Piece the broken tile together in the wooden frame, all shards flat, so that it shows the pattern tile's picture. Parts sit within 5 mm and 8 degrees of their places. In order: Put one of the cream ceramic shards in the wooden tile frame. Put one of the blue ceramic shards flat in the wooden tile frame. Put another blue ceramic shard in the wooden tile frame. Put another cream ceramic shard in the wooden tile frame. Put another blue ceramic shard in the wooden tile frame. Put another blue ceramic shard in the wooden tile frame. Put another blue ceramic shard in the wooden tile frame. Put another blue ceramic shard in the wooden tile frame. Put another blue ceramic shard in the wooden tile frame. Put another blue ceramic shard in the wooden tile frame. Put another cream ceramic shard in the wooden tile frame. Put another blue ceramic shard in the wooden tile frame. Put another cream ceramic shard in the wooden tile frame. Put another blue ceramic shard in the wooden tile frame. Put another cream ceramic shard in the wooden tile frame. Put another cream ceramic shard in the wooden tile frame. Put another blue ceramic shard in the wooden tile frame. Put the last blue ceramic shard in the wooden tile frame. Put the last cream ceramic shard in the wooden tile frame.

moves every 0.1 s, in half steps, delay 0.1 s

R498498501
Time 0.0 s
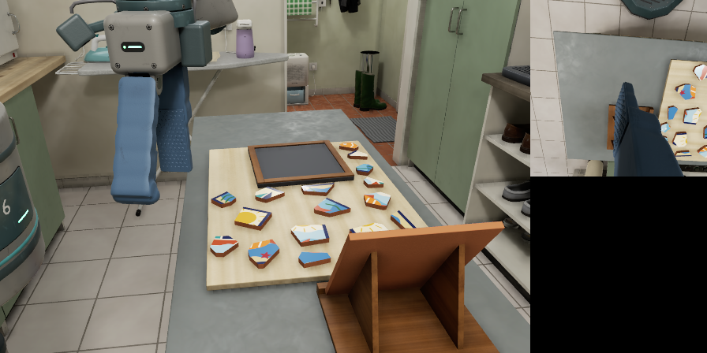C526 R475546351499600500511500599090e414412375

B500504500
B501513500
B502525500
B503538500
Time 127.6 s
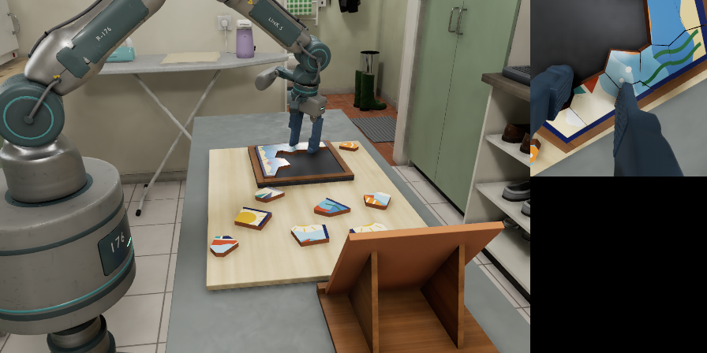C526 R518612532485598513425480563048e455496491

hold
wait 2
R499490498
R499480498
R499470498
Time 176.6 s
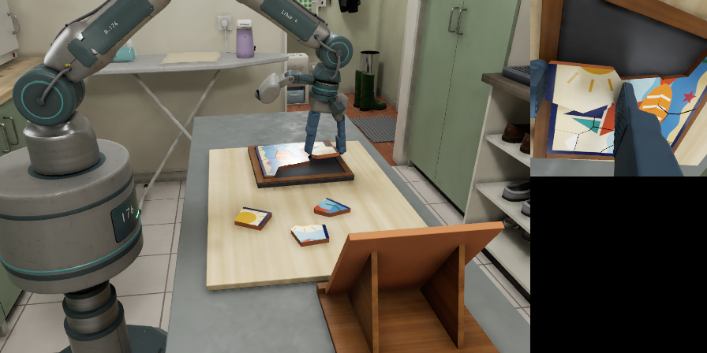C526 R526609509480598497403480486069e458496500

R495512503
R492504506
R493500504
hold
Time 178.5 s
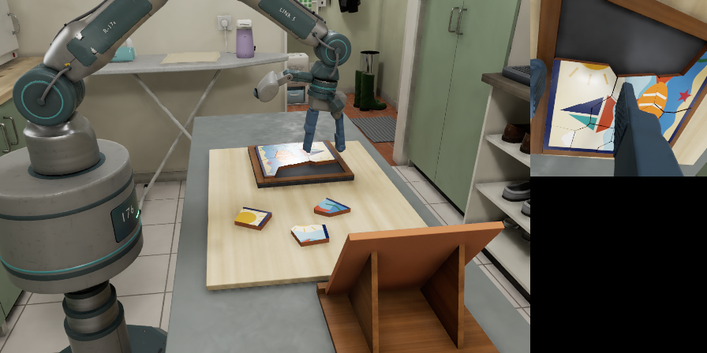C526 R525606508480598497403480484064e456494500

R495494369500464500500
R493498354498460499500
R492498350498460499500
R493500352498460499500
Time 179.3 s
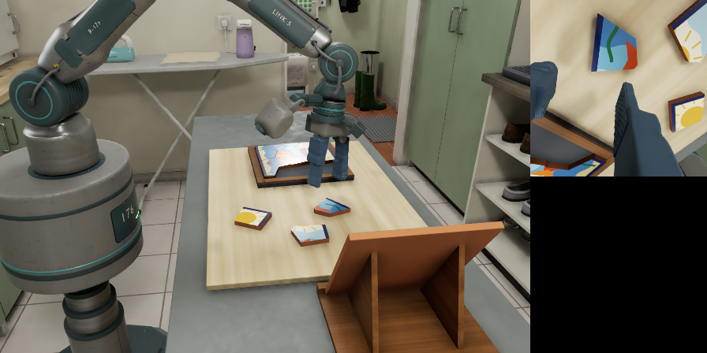C526 R524606457484598489423481439062e454492477

R498508470499492498500
R499502489
hold
hold
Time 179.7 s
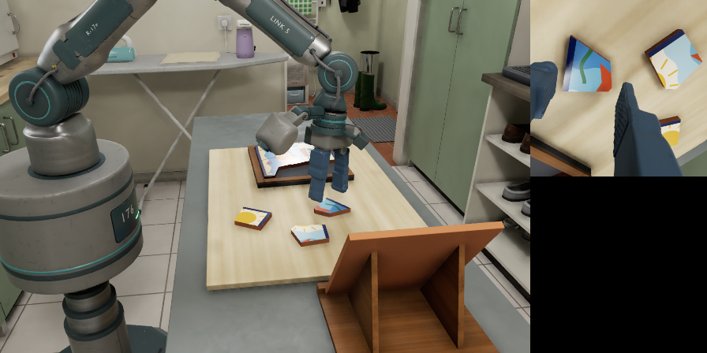C526 R524609448486598488427482434062e454493473

hold
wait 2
R497498503
hold
hold
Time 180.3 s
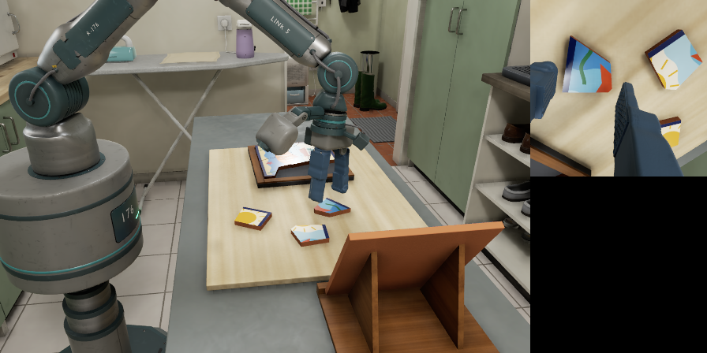C526 R524609448486598487427481434062e454493473

hold
R498510501
R498522501
R498530501
R498528501
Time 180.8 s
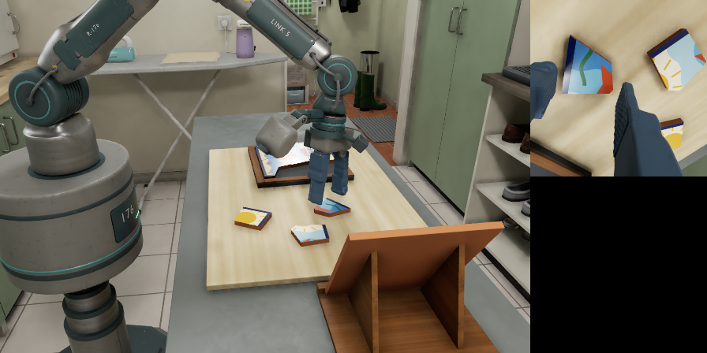C526 R524611449486598487427481434062e455494473

R498520501
R498510501
R499502502
hold
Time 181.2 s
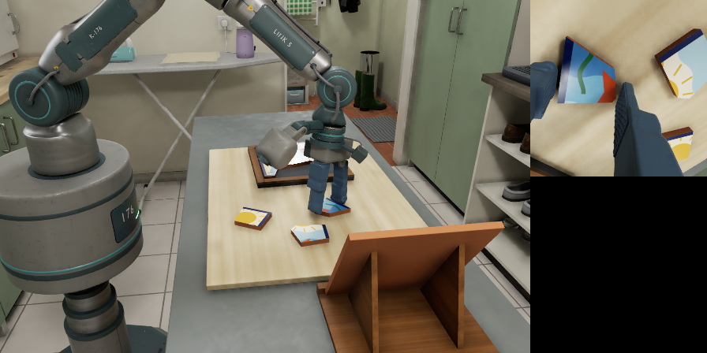C526 R524616449486598487427481434062e457496473

R499498502500498500489
hold
hold
hold
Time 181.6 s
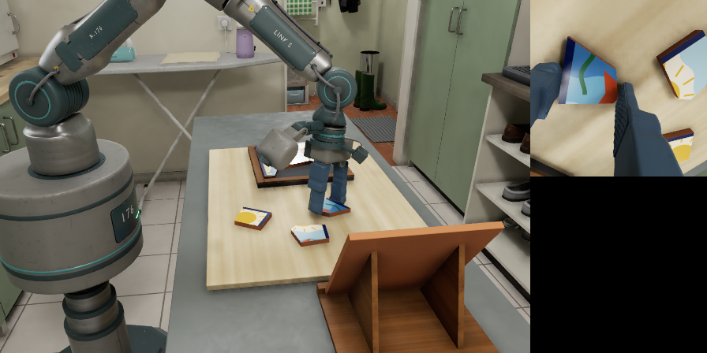C526 R524616449486598487428481433057e457497473

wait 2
R498486501
R498474501
R499458502500502500500
R496450505500506500500
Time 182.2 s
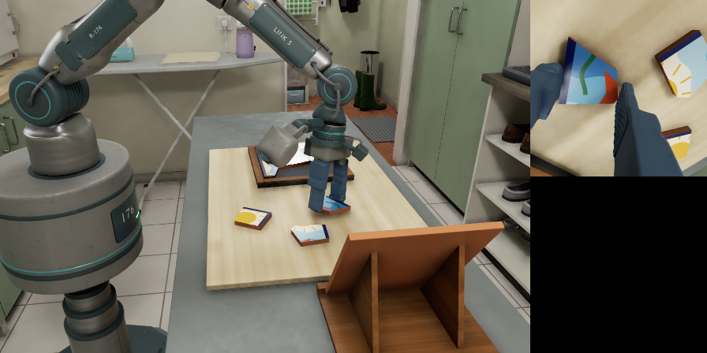C526 R524615449486598487428481433056e456495473

R494452519500522500500
R487464536500542500500
R485480558500566500500
R481492573502586501500
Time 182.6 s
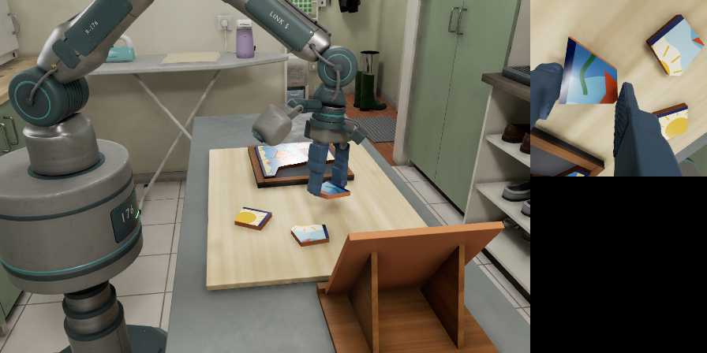C526 R523606452485598489419481445056e453492475

R478498583502596501500
R477498585504600501500
R479496586504600499500
R479496586504602499500
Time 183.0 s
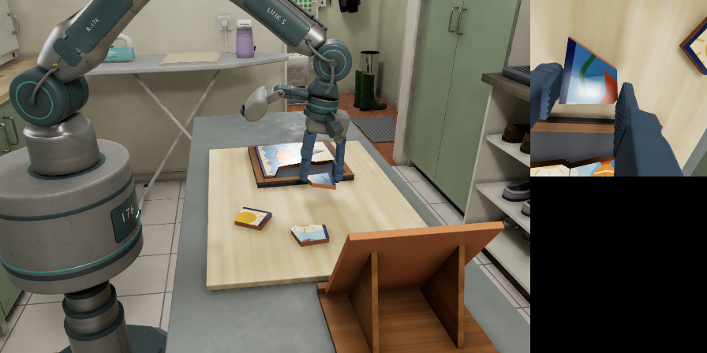C526 R519605466481598498402481496056e452489479

R479498586504602499500
R482498584502600499500
R482500582502598499500
R485500581502594499500
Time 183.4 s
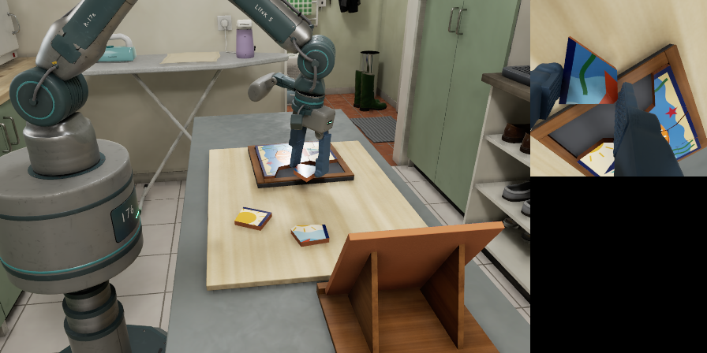C526 R515605485486598512429481568056e448485484

R487504567504582499500
R489506553502564499500
R491506531502540499500
R495502517501520498500
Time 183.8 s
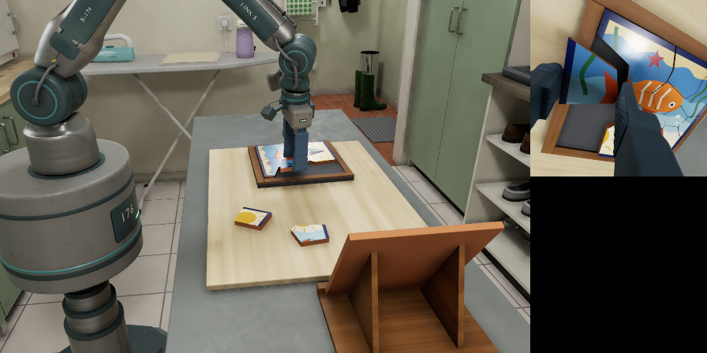C526 R512606499495598518478481596056e443481488

R497500503501508498500
hold
R498498499
hold
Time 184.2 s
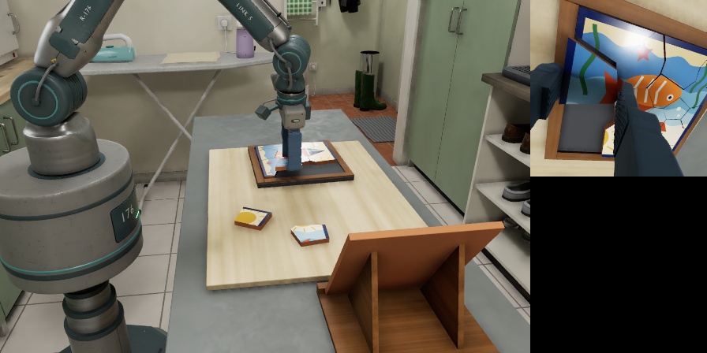C526 R512607501498598519487481597056e442480489

hold
hold
hold
R497498497
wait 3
